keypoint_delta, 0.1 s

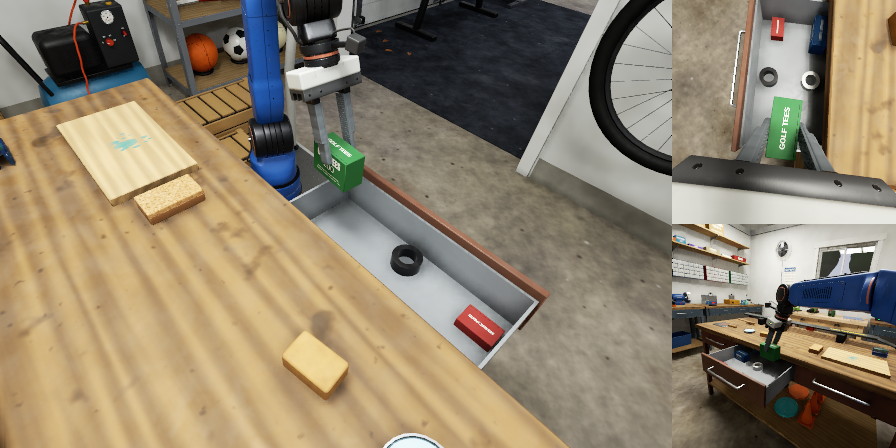R 24 454 621, 21 94 -26, -78 0 -63, 48. Camera 691, 3 73 68, 100 -4 0

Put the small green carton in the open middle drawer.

R524542521494500498512501507
